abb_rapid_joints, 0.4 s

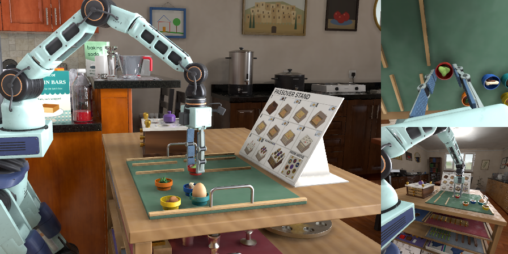R joints 23 46 0 81 0 53 -38, 565 -233 53, 0 0 -100, 25 -97 0, 49. Torso joints 376. Base. Camera 283 -1373 376, 22 96 -17, 97 -23 1
MoveAbsJ [23.3,45.9,-0.3,81.1,0.2,52.9,-38.3], vmax, fine, tool0;
g_MoveTo 49.2;
Set_torso [375.8];
Set_base [0.0,0.0,0.0];

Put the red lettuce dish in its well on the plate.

MoveAbsJ [17.4,36.1,-0.1,87.5,0.1,56.7,-31.7], vmax, fine, tool0;
g_MoveTo 39.8;
